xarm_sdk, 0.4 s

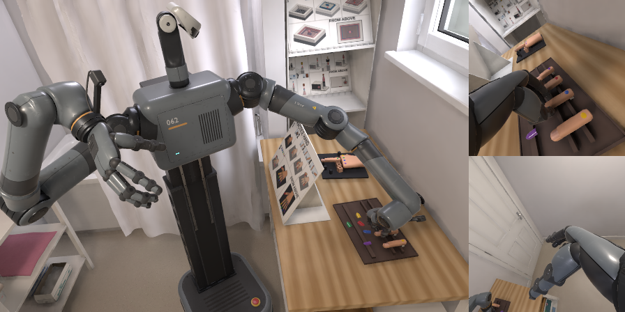R 449 -187 616, 23 77 -59, 88 -43 -22, 96, tips 17 -13 122, 29 106 123, 6 107 125, -18 107 121. L 470 506 38, 4 11 -99, 91 -42 -1, 11, tips 17 -33 123, 25 -61 124, 6 -60 124, -13 -41 64. Base. Camera 965 -244 953, -76 33 -56, 46 88 -11
right.set_servo_cartesian([449.4, -187.0, 615.8, -159.9, -50.9, 48.0])
right.set_gripper_position(850)
right.move_thumb(16.8, -12.6, 122.0)
right.move_index(29.1, 106.0, 123.5)
right.move_middle(5.6, 106.9, 124.6)
right.move_ring(-18.0, 106.8, 121.1)
left.set_servo_cartesian([470.4, 506.3, 38.2, -179.6, -6.8, 65.2])
left.set_gripper_position(96)
left.move_thumb(16.5, -33.1, 122.8)
left.move_index(24.8, -60.7, 124.2)
left.move_middle(5.6, -60.1, 123.9)
left.move_ring(-13.2, -40.5, 63.7)
base.move(0.0, 0.0, 0.0)

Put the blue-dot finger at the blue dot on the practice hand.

right.set_servo_cartesian([449.3, -187.2, 615.8, -159.9, -50.9, 48.0])
left.set_servo_cartesian([467.9, 506.7, 55.7, -179.6, -6.8, 65.2])
left.set_gripper_position(0)
left.move_thumb(19.8, -58.6, 112.5)
left.move_index(23.7, -47.6, 119.6)
left.move_middle(5.6, -49.0, 118.7)
left.move_ring(-13.2, -40.6, 59.1)
